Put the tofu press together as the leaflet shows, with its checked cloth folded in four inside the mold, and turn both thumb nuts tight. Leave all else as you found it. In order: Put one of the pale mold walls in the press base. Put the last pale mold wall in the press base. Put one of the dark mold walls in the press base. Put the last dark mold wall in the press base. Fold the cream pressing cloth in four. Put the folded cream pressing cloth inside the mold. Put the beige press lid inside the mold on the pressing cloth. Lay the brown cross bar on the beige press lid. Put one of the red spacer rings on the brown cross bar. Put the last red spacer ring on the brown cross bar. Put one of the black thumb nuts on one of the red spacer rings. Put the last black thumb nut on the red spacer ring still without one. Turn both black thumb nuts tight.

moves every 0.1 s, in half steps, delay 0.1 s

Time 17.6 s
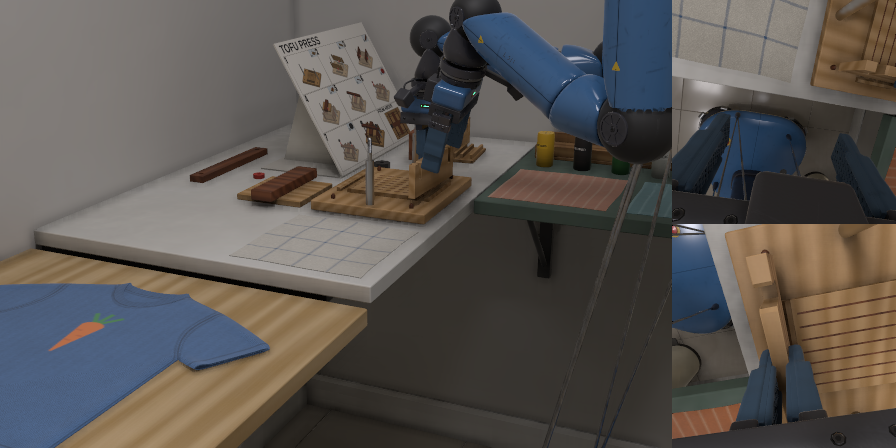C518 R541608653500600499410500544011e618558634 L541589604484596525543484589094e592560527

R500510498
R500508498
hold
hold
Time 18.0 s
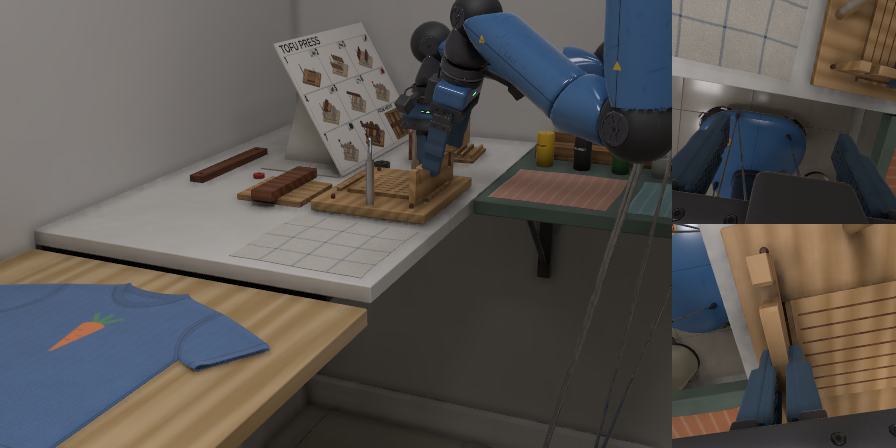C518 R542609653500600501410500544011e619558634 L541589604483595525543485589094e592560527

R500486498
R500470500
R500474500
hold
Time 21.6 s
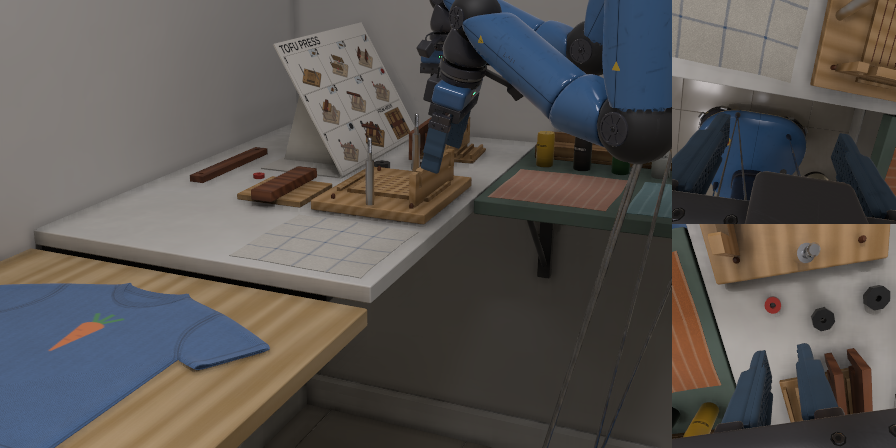C518 R555593708500600501409500541025e611553654 L541589604484596525543484589094e592560527

R530508620
R527512613500498500500
R521518588
R514522557
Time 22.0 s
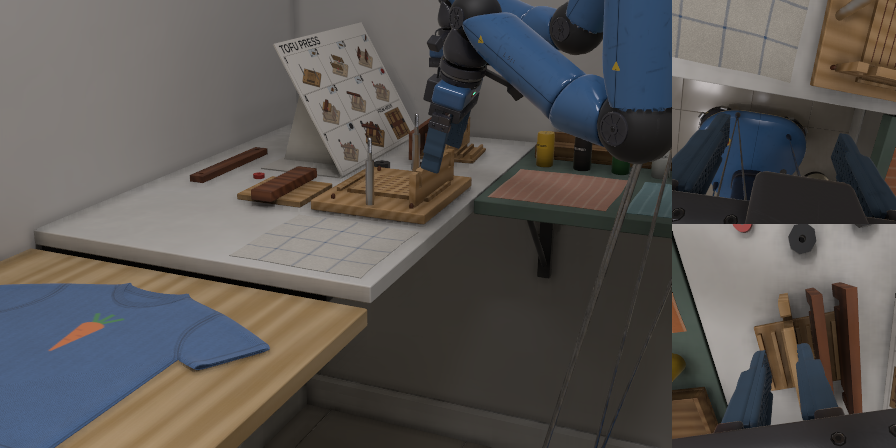C518 R562595735500600499408500539025e608545670 L541589604484596525543484589094e592560527

R506514527
R501504508
hold
R500500498
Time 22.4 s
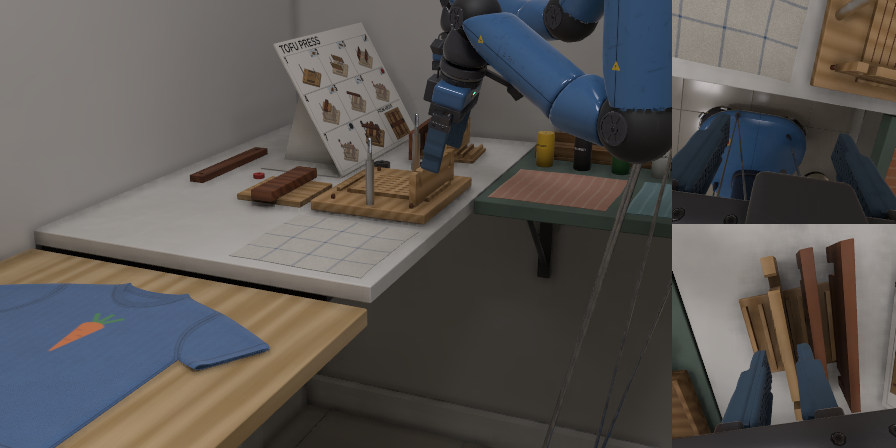C518 R564598743500600500408500539025e607542676 L541589604484596525543485589094e592560527

R500504498
R498522498500498500500
R498542498
R498550498
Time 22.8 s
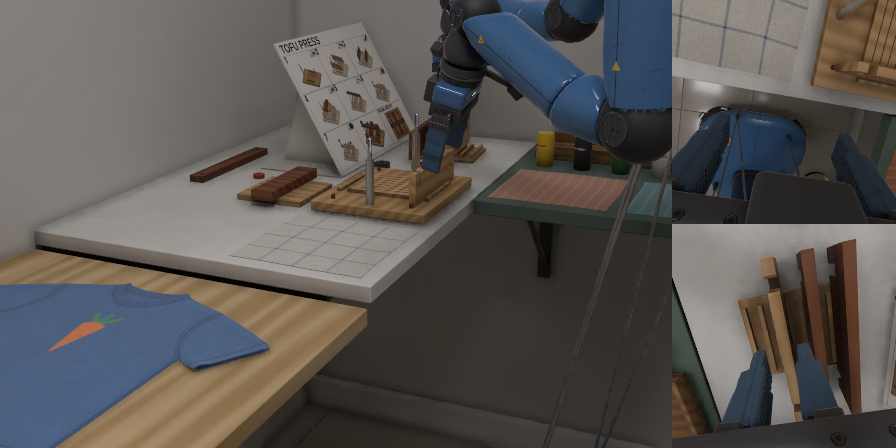C518 R564600743500600500408500538025e607542675 L541589604484596525543485589094e592560527

R500548500
R500540500
R500532500
R500518500
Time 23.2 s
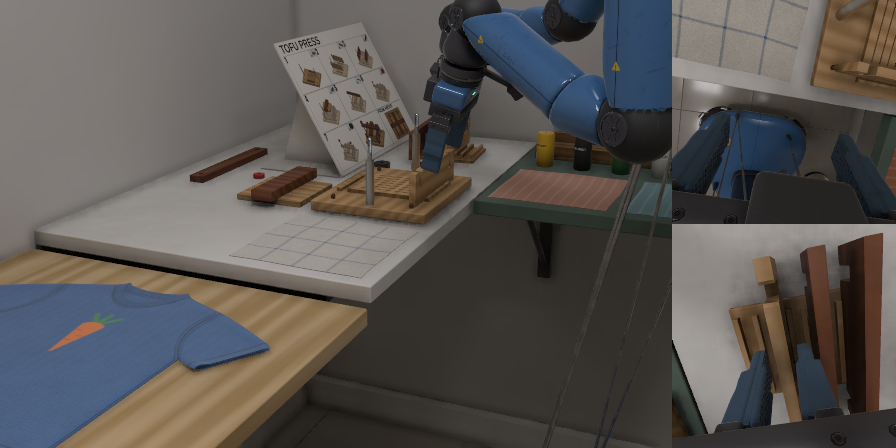C518 R564610742500600500407500538025e607542676 L541589604484596525543484589094e592560527

R500506500
hold
R500498498502500500475
hold
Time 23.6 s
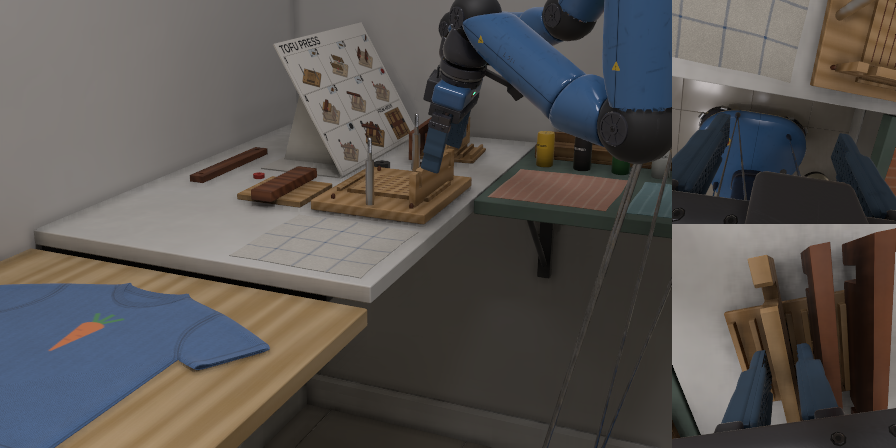C518 R564613742500600500407500538025e607541676 L541589604484596525543485589094e592560527

hold
hold
hold
hold
hold
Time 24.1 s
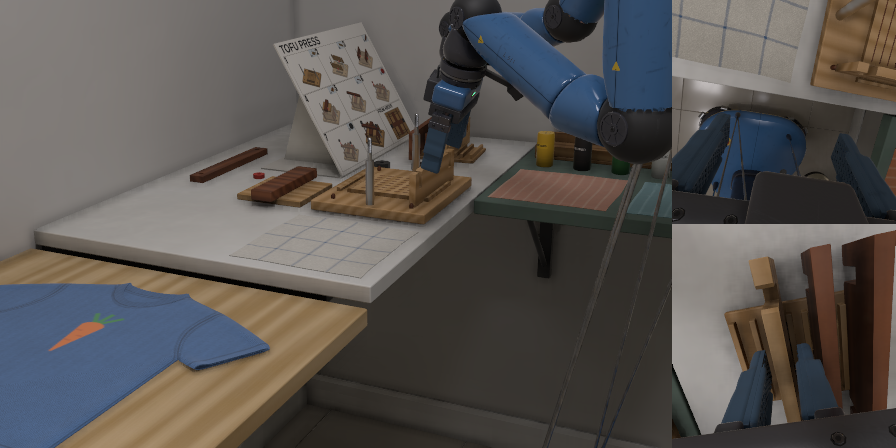C518 R564613742500600501407500538025e607542676 L541589604484596525543485589094e592560527

hold
hold
hold
R498474498
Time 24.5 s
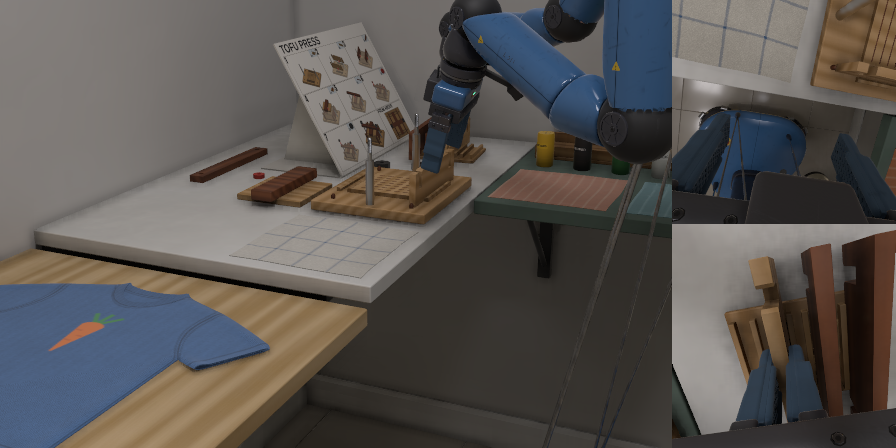C518 R564613742500600501407500538011e607542676 L541589604484596525543485589094e592560527

R493448493
R481434479
R468432459
R448438431498502500500
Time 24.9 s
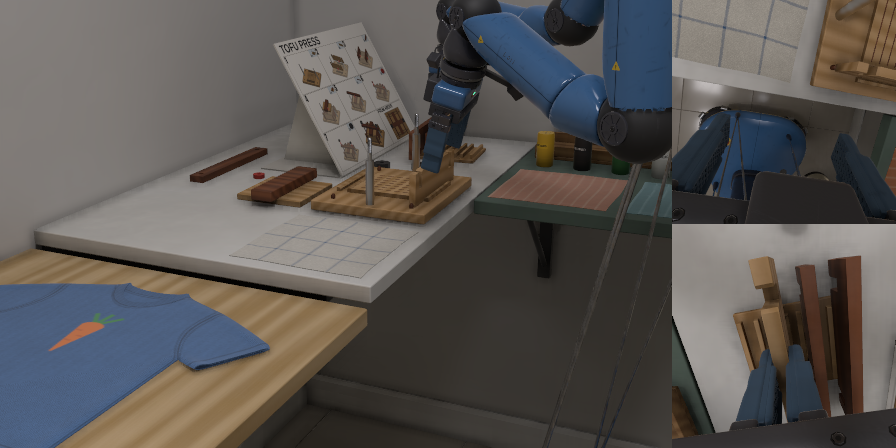C518 R561602739500600501407499538011e607543673 L541589604484596524543485589094e592560527

R429450408
R423466397498502500500
R423478395500504500500
R421488397500504500500
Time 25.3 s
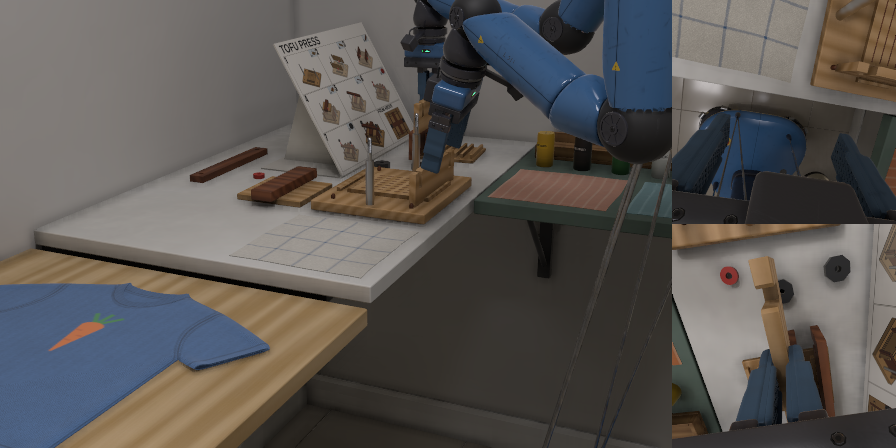C518 R546592719500600500408500540011e603546665 L541589604484596525543485589094e592560527

R416494398498504502500
R418500399
R419504397500502500500
R421510397500504500500
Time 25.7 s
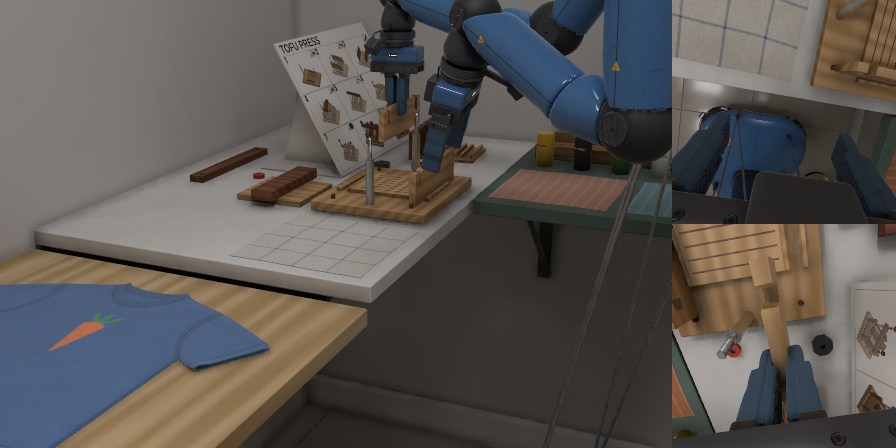C518 R528591697500600500409500542011e596546656 L541589604484596524543485589094e592560527

R424518399
R429528408500502502500
R439538422
R461544448
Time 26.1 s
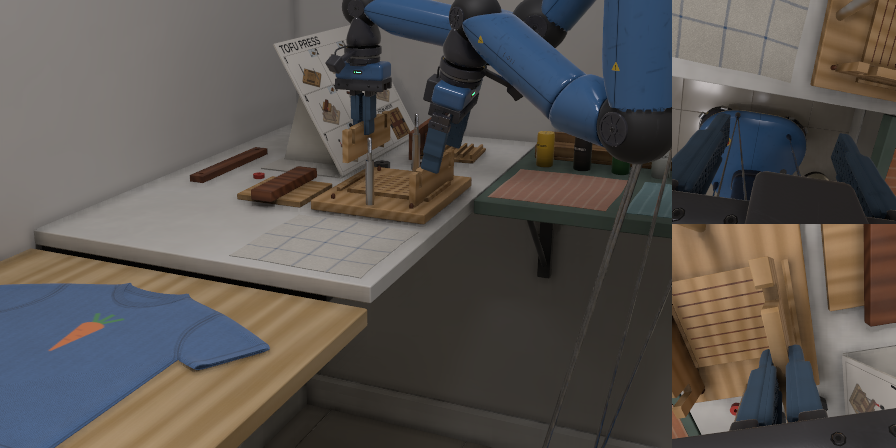C518 R511597675500600500410500544011e587543649 L541589604484596525543485589094e592560527

R484546473
R495530491
hold
hold
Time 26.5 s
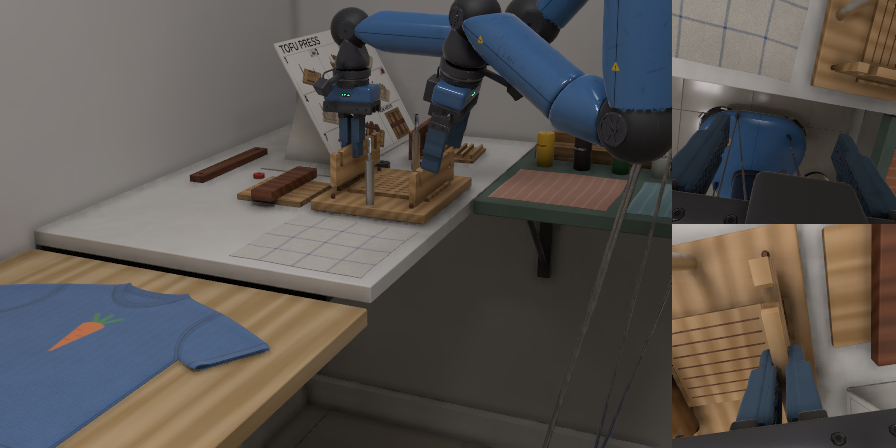C518 R507604670500600500410500544011e583541646 L541589604484596525543485589094e592560527

hold
R501510496498502500500
R503520494
R502522498
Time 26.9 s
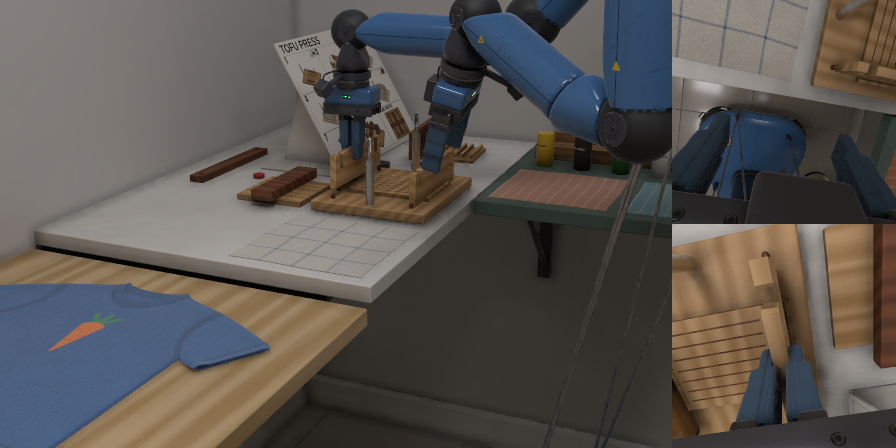C518 R507606669500600499411500545011e583541646 L541589604484596525543484589094e592560527

R500520500
R500510500
hold
hold
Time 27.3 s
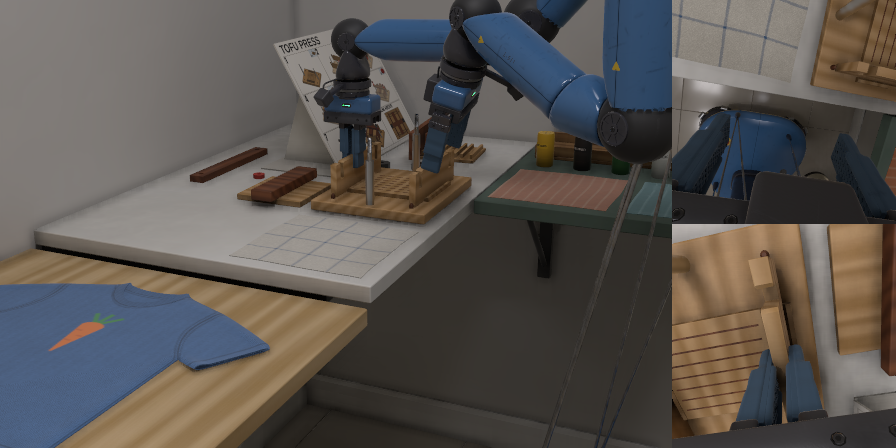C518 R507609669500600500411500545011e583541646 L541589604484596525543485589094e592560527

R500502498498500500515
hold
hold
hold
R502500500500500502500
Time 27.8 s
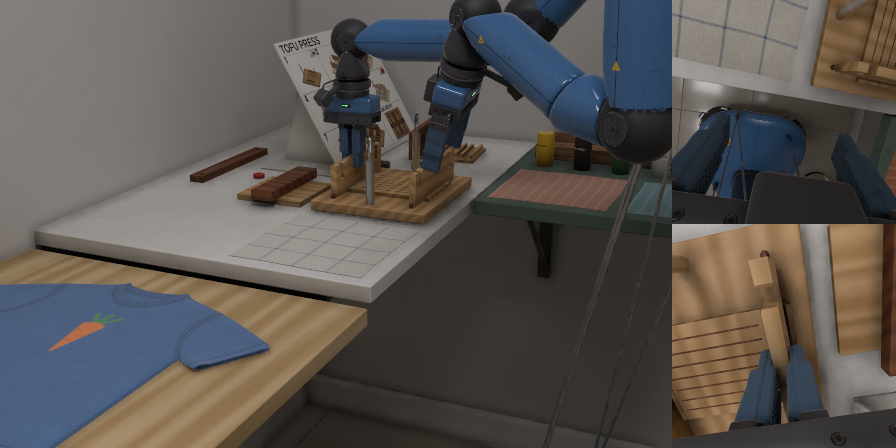C518 R507609669500600500411500545019e583541646 L541589604484596525543485589094e592560527

hold
R500484502 L505498493
R499458504 L515496478
R504446511 L528494464
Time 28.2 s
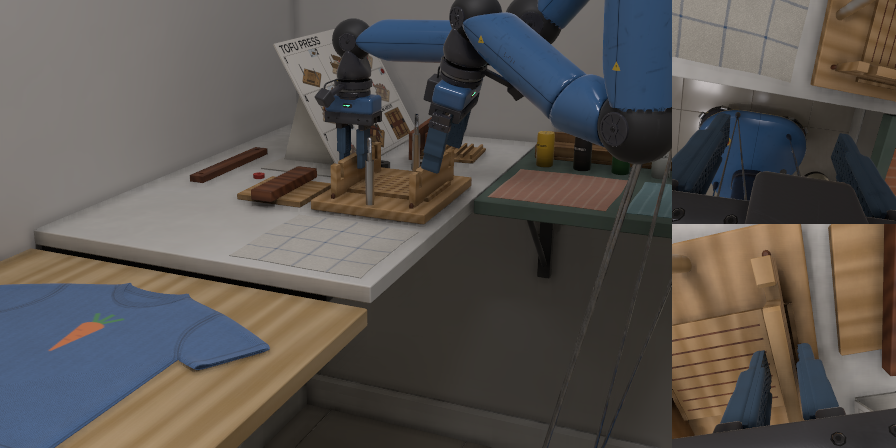C518 R507608669500600499411500545026e584541646 L541589603484596525543485589094e593560526

R515450522500500500503 L535494455500498500500
R532460545 L535498457
R554470573500498500500 L527502468
R566480597500496498500 L517504480
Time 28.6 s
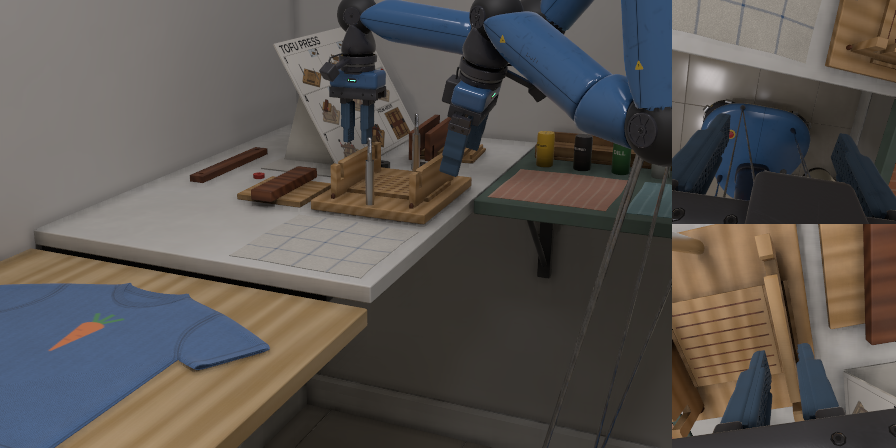C518 R511598675499600500411499545026e586543648 L548588594483595525542484589094e599558517

R570488610500496498496
R570496614500496498500
R570502614500496500500
R570504612500496500506
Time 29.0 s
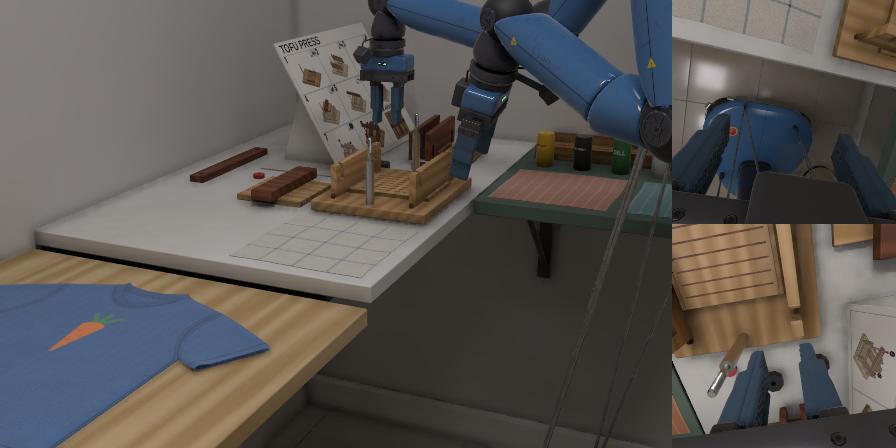C518 R526595698500600499409500542029e594545656 L550589592483596524542484589094e601557513

R571504608502496498500
R571504606502496498500
R571510604
R561516588502498500500
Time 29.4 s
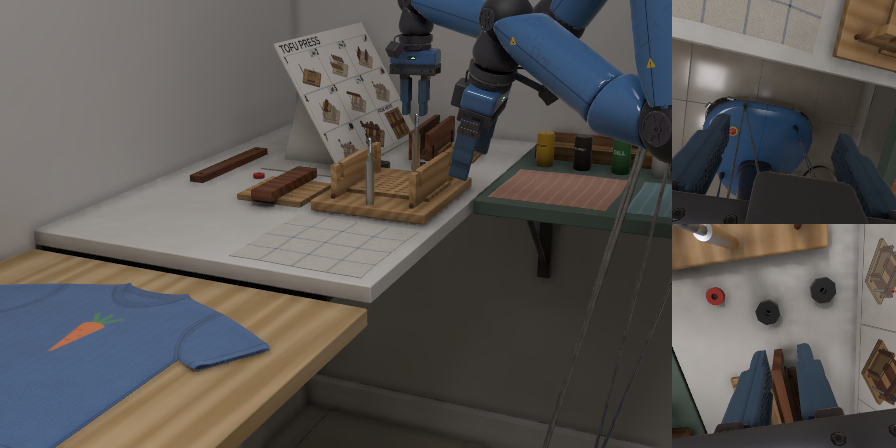C518 R542596722500600499408500539025e599543667 L550589592483596524542484589094e601557514

R543522565
R523520538
R508508515
hold
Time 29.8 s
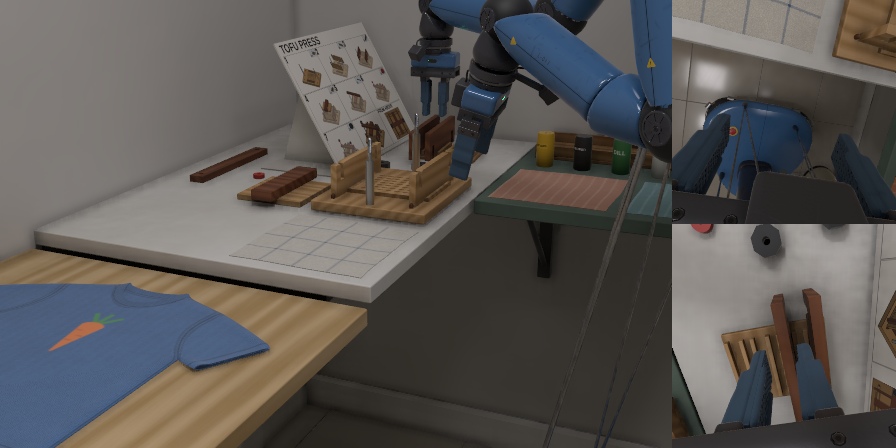C518 R553600737500600500408500538025e602540674 L550589592483596524542485589094e601557514

hold
hold
hold
R498524502500498500500
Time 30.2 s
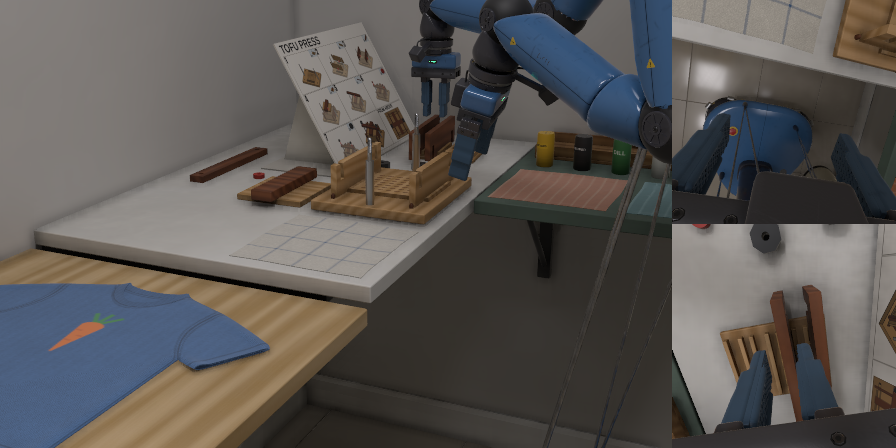C518 R553600737500600500408500538025e602540674 L550589592483596524542484589094e601557513

R497548504
R498552502
R498542500
R500524498
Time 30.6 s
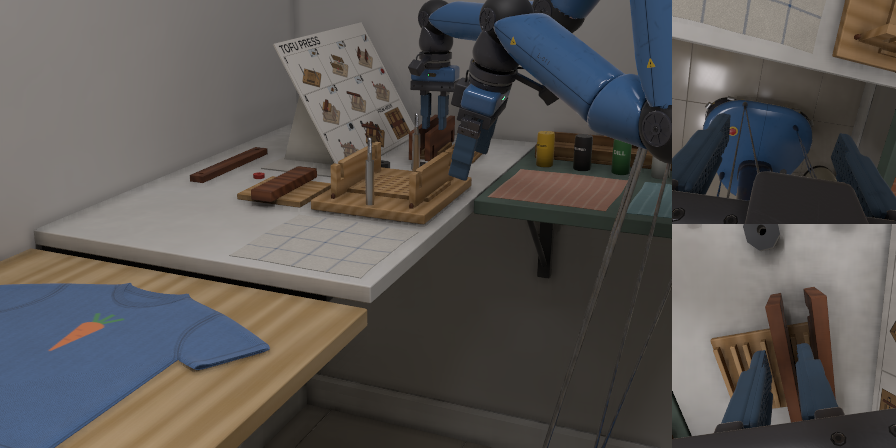C518 R552608738500600500407500537025e601539676 L550589592483596524542485589094e601557514

hold
hold
R500498500500500500475
hold
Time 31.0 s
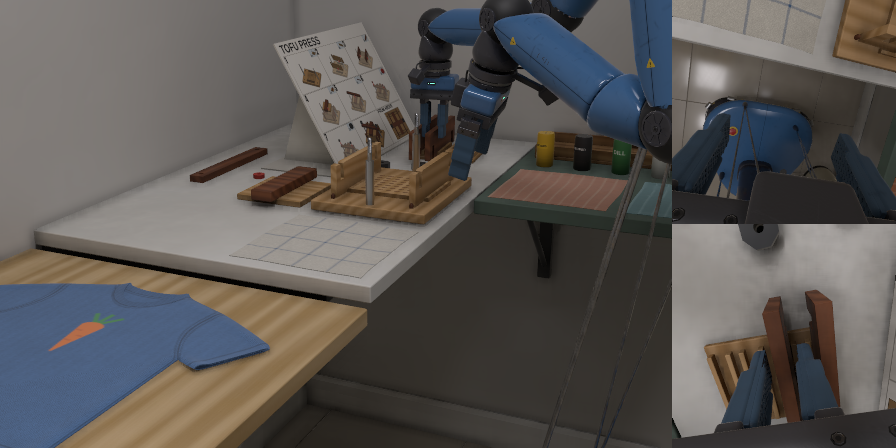C518 R552612738500600500407500537025e601539676 L550589592483596524542485589094e601557514

hold
R500500500
hold
hold
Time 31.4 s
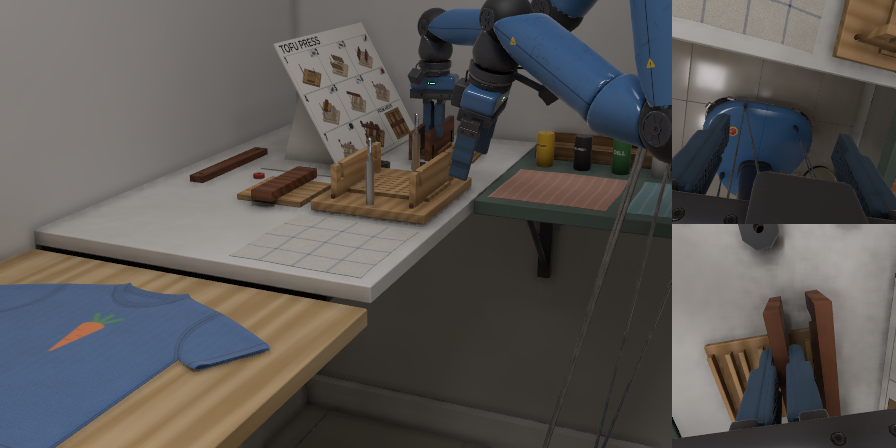C518 R552611738500600500407500537011e601539676 L550589592483596524542485589094e601557514

hold
hold
R500474500
R497448495502500502500
R484432483509496507500
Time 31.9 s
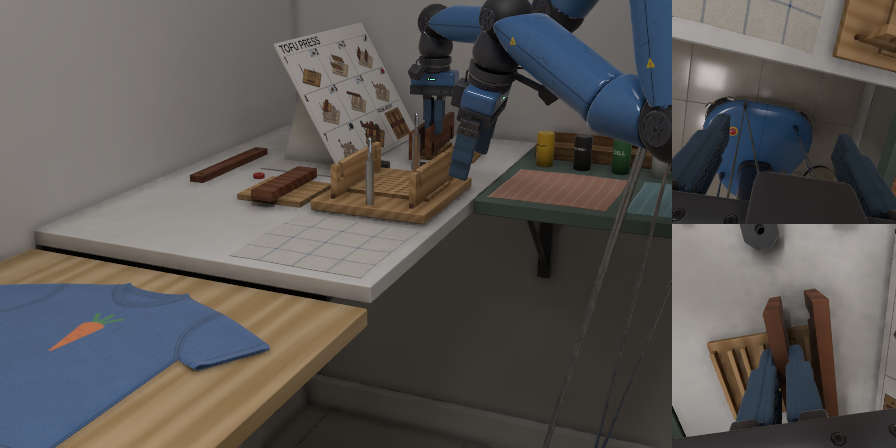C518 R552608738499600500407499537011e601539675 L550589592483596524542485589094e601557514

R471424467515490510500
R452428440516478513500
R436438415520464515500
R432454399520452515500
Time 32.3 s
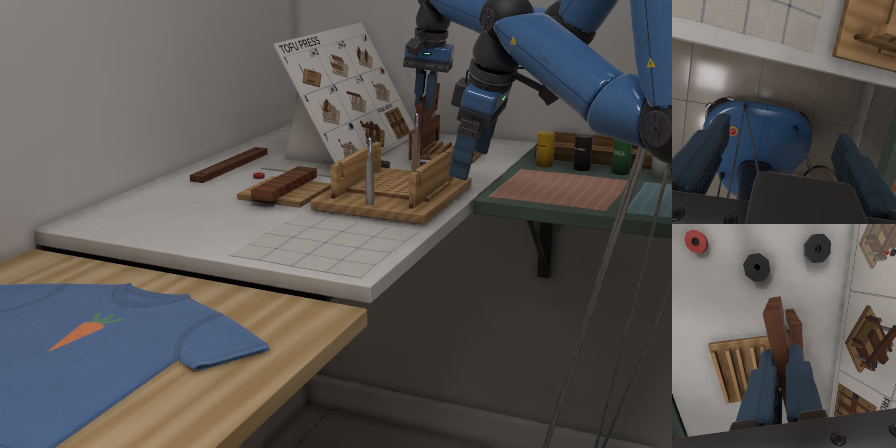C518 R544592728490599511404487525011e604546666 L550589592483596524542485589094e601557514

R438466391518446513500
R444478386519442511500
R453484384517438507500
R464490379514436502500
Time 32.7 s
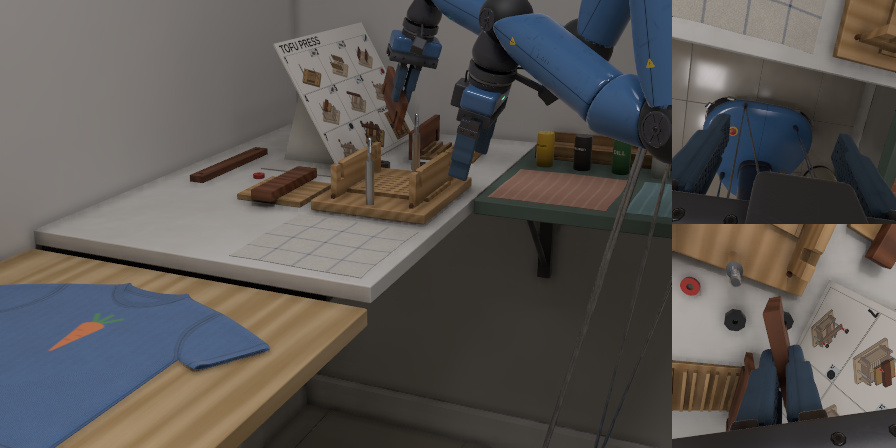C518 R530585704475595518404478481011e607552651 L550589592483596524542485589094e601557514

R472494376510436498500
R483498374507436491500
R491500371504438484500
R501506371500442476500
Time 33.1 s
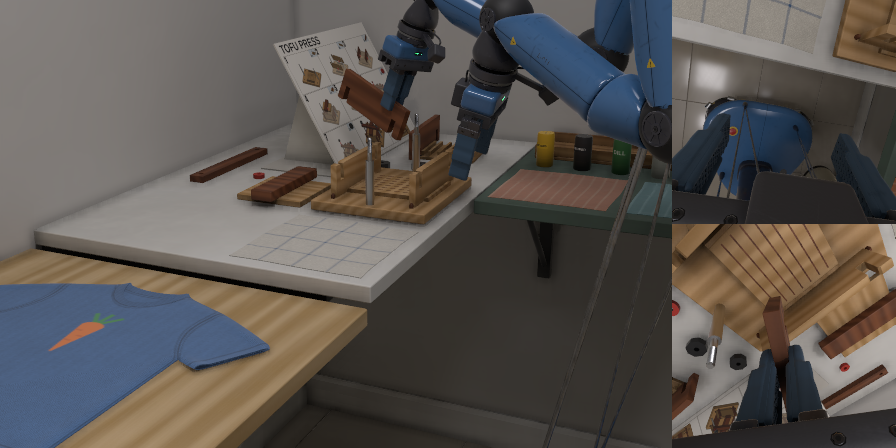C518 R525584676471595512424485436011e611556641 L550589592483596524542485589094e601557514

R511510372497448469500
R518516383493458467500
R521520400493468469500
R518526432495480477500
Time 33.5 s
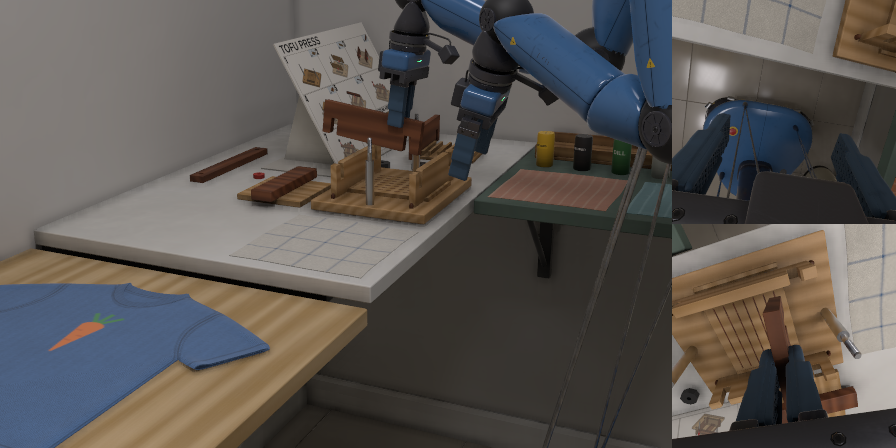C518 R528587650491600502450497413011e608555636 L550589592483596524542485589094e601557514

R511530465498492486500
R504520486
R500506498
hold
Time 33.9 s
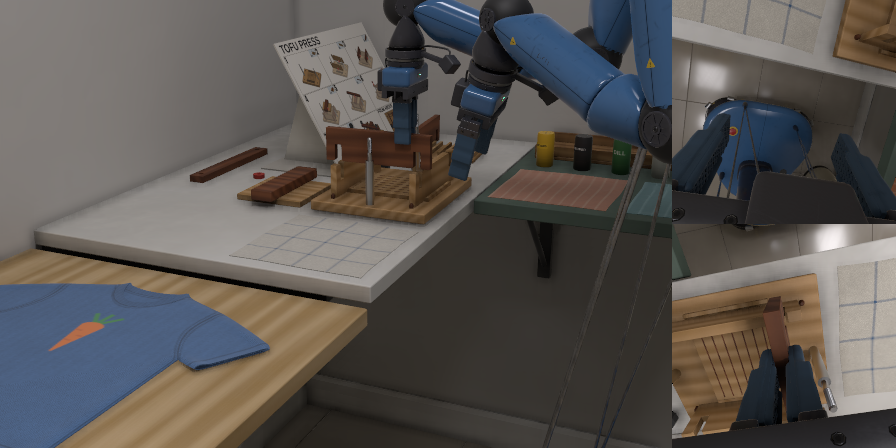C518 R529592642500600500456500410011e606555633 L550589592483596524542485589094e601557514

hold
R502504498498500500500
R502510498
R502518500
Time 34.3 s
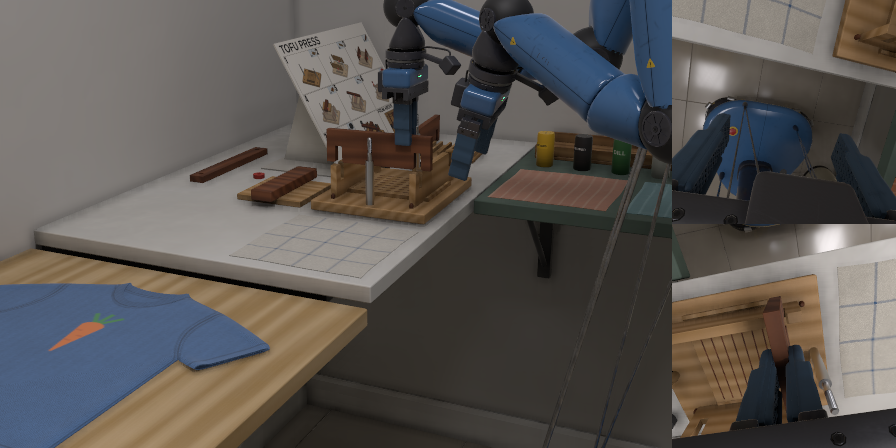C518 R530593642500600499456499410011e606555633 L550589592483596524542485589094e601557514

R502524500
R502524500
R500522500
R500518500
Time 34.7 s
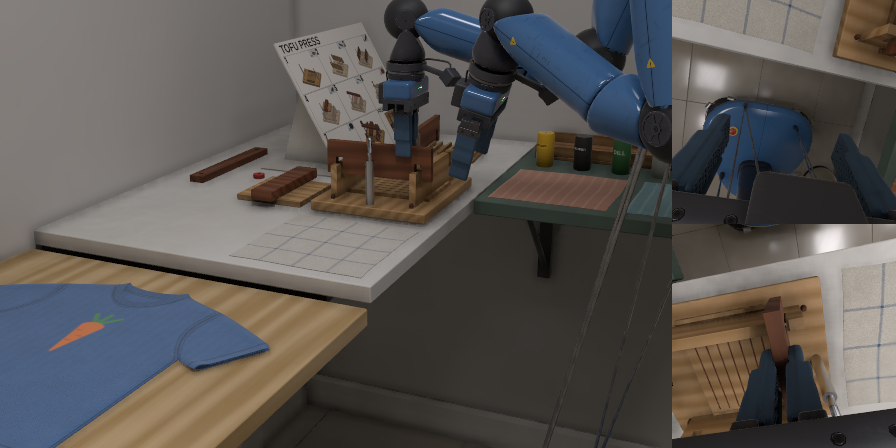C518 R530598642500600499456499410011e607555633 L550589592483596524542485589094e601557514

R500518500
R500522500
R500528500
R500528500
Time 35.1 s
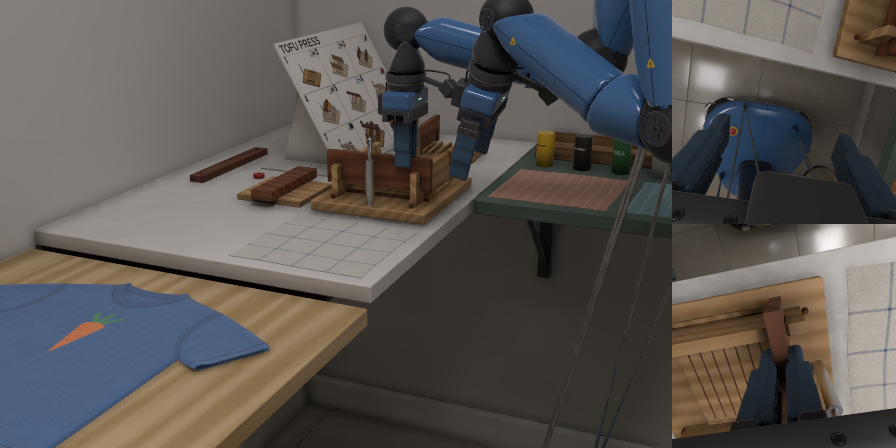C518 R530603642500600499456499410011e608555633 L550589592483596524542485589094e601557514

R502524500
R500516500
R500508498
R500502498
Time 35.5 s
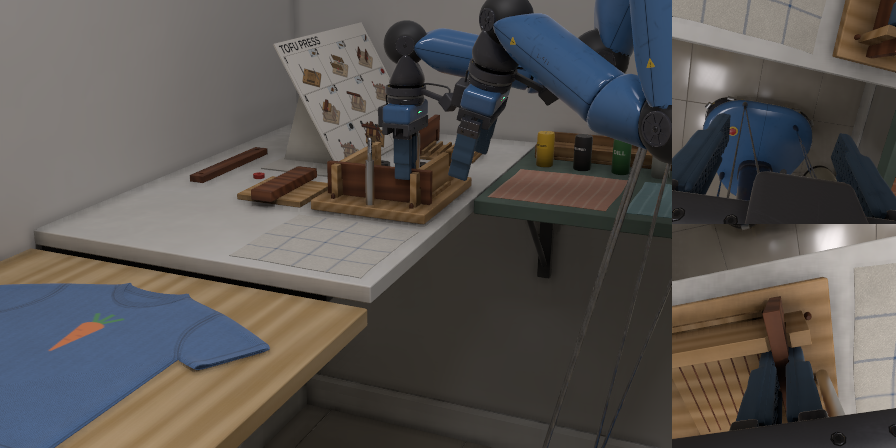C518 R530608642500600499456499410011e609556633 L550589592483596524542485589094e601557514

hold
hold
R500500500498500498515
R500500500498500498513
hold
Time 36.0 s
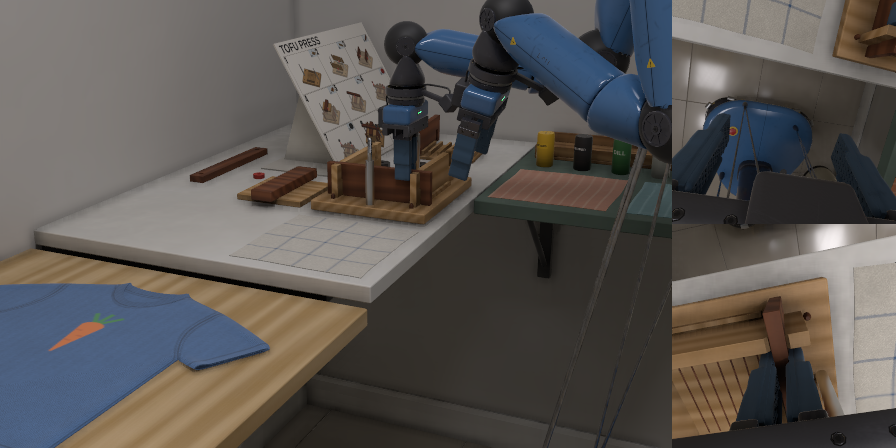C518 R530608642500600499455499410011e609556633 L550589592483596524542485589094e601557514

hold
hold
R500500500500500500500
R500496500
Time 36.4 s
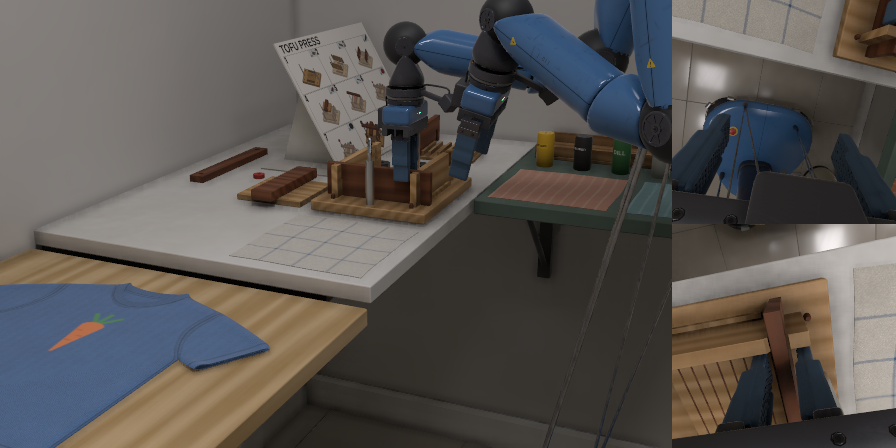C518 R530608642501600499455499410024e608555633 L550589592483596524542485589094e601557514

R500472502
R498450510
R493452531500506500500
R487462559502516502500
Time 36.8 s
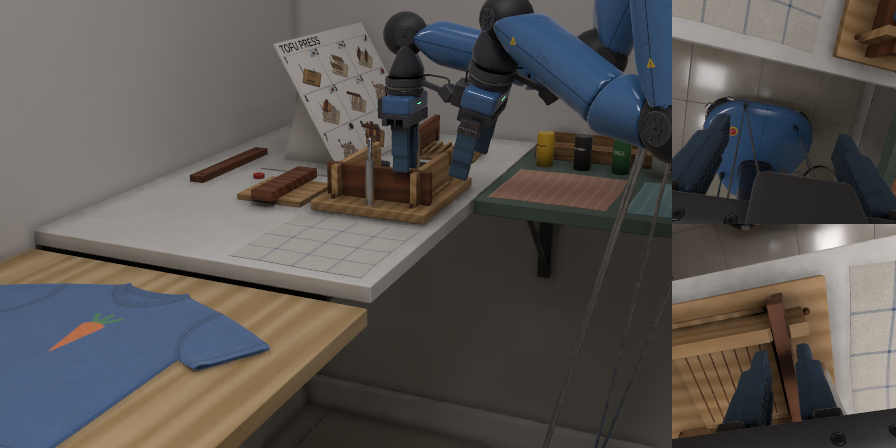C518 R530602643500600499455499410024e608555633 L550589592483596524542485589094e601557514

R484468591503530505500
R485474615505544507500
R488480630509554509500
R495486637511562510500
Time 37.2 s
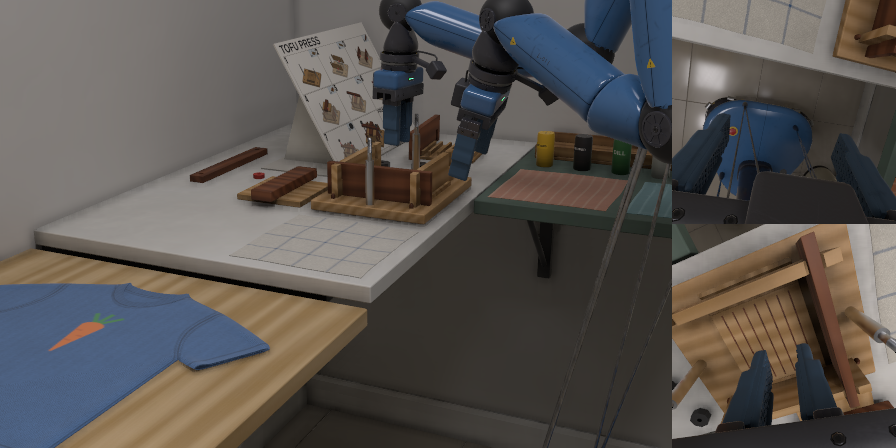C518 R527595662497600501437499422024e603553639 L550589592483596524542484589094e601557513

R503490638513566508500
R510494637515570506500
R515498638517572505500
R524500637518570503500
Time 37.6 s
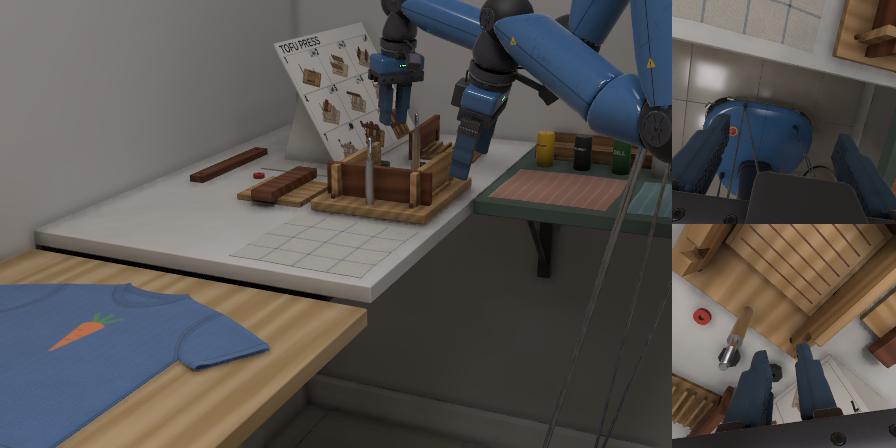C518 R527593692494599513407500463024e600550649 L550589592483596524542485589094e601557514

R534504637516566502500
R540508634514562500500
R548512627514554498500
R549516617512546498500
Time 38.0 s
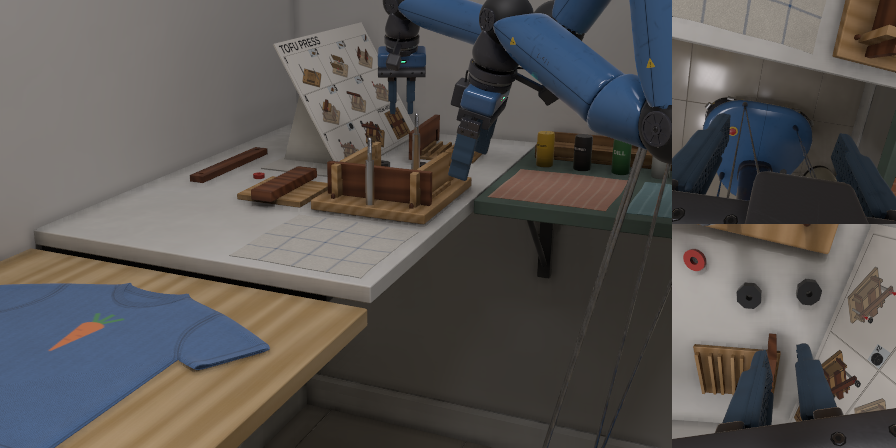C518 R535594722503597524401500513024e596545660 L550589592483596524542484589094e601557513

R543522587508530499500
R532524553504516499500
R518518525
R505504507502502500500
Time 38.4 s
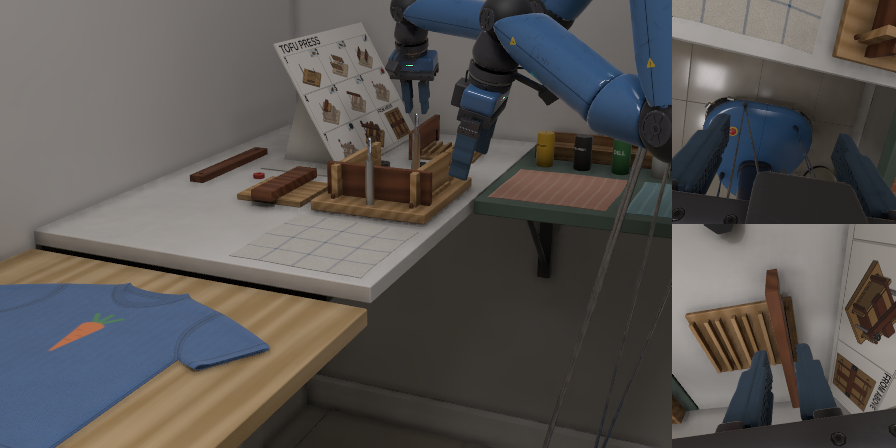C518 R544599742512595528407500537024e595539670 L550589592483596524542485589094e601557514

hold
hold
hold
hold
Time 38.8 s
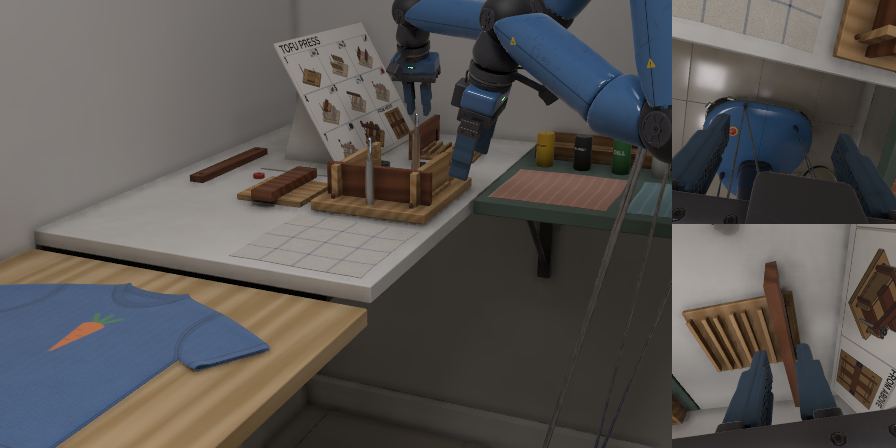C518 R545599743512595528407500538024e595539670 L550589592483596524542485589094e601557514

R496526489
R491552480
R493556483
R495546493
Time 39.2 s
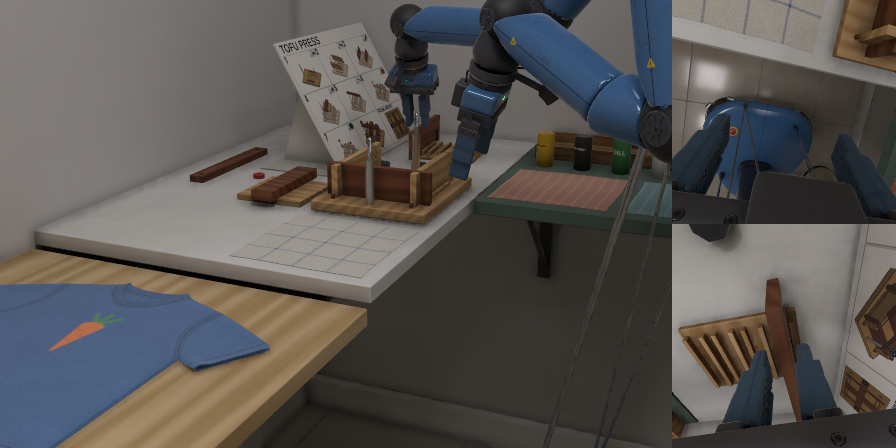C518 R544607740512595528407500538024e594539670 L550589592483596524542485589094e601557514

R498526500
R500508500
hold
R502498500502498502476
